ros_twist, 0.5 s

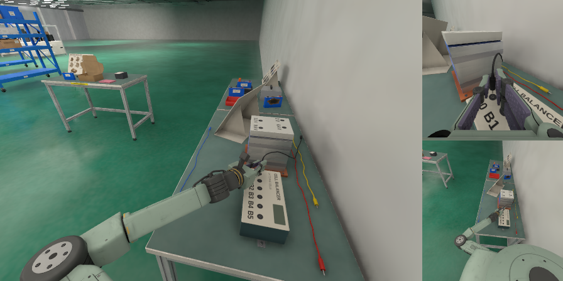R 811 54 128, 89 -41 -20, -42 -91 0, 12. Base. Head 21 32. Camera 240 32 570, 79 31 -52, 36 -93 0

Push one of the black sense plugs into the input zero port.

twist: {linear: {x: -0.003, y: 0.001, z: -0.029}, angular: {x: -0.03, y: -0.01, z: 0.00}}
gripper: {position: 0.000}
cmd_vel: {linear: {x: 0.000, y: 0.000}, angular: {z: 0.000}}
head: {pan: 0.00, tilt: 0.00}
